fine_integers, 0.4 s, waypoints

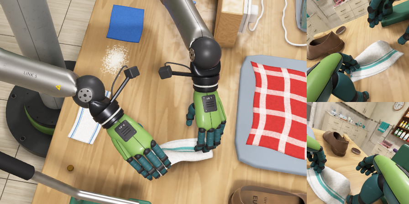R 765 117 949, 32 31 -89, 91 15 38, 66, tips 14 6 125, 21 86 125, 4 87 125, -12 87 122, -28 87 109. L 736 244 896, 1 -17 -99, -98 17 -4, 61, tips 15 -10 125, 21 -85 125, 4 -86 125, -12 -86 122, -27 -88 109. Camera 1084 -68 1865, -43 23 -87, 45 89 2
76479,11652,94884,18800,23401,7019,6580,1428,558,12477,2113,8611,12524,371,8665,12521,-1241,8746,12176,-2766,8732,10930,73583,24364,89636,19514,-23266,2085,6073,1488,-961,12471,2091,-8507,12527,415,-8561,12516,-1236,-8588,12169,-2722,-8845,10944

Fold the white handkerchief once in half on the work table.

75763,11755,94288,18793,23434,6714,3043,1514,2281,12449,2113,6532,12531,371,6656,12528,-1242,6709,12182,-2776,6709,10922,73493,24338,89338,19576,-23353,2217,6286,1586,-762,12373,2092,-8535,12527,405,-8608,12534,-1232,-8608,12170,-2709,-8844,10948
